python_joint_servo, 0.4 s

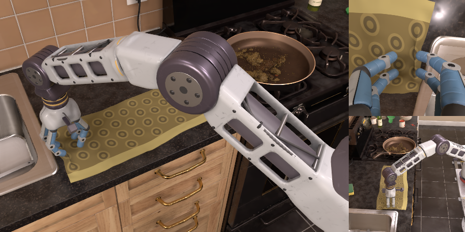R joints -32 52 62 0 66 -66, 894 380 40, 0 0 -100, -13 99 0, 32, tips 19 -24 146, 18 24 146, -18 24 146, -18 -24 147. Torso joints 403. Base. Camera 196 469 772, 62 -37 -69, -50 -87 2
arm.servo_j([-0.558, 0.910, 1.086, -0.002, 1.146, -1.146])
arm.gripper.move(0.032)
arm.move_thumb(0.019, -0.024, 0.146)
arm.move_index(0.018, 0.024, 0.146)
arm.move_middle(-0.018, 0.024, 0.146)
arm.move_ring(-0.018, -0.024, 0.147)
torso.move(0.403)
base.move(0.000, 0.000, 0.000)

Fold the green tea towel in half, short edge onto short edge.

arm.servo_j([-0.561, 0.932, 1.097, -0.001, 1.112, -1.143])
arm.gripper.move(0.030)
arm.move_thumb(0.019, -0.023, 0.146)
arm.move_index(0.018, 0.023, 0.147)
arm.move_ring(-0.018, -0.023, 0.147)
